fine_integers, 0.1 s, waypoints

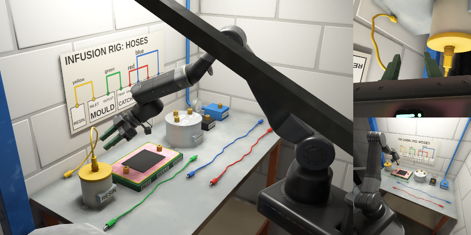R 613 478 180, 30 74 -60, -95 20 -23, 45. Base. Camera -464 939 782, 74 -54 -40, -60 -80 -1
61342,47803,18024,-15213,16668,4909,4471,0,0,0

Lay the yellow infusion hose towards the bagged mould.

64090,46850,17865,-15339,16060,4478,4471,-6,1,-1
